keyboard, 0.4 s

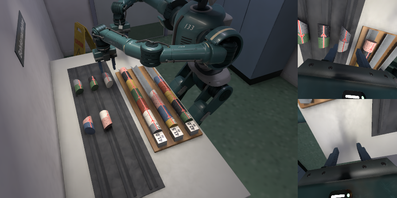R -173 625 1140, -1 100 -1, -92 -1 -40, 56. L -222 636 886, 2 100 2, 92 -3 39, 56. Base. Camera 732, -1 70 72, 100 1 0

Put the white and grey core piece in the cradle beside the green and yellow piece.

L> a8 f11 s2 j1
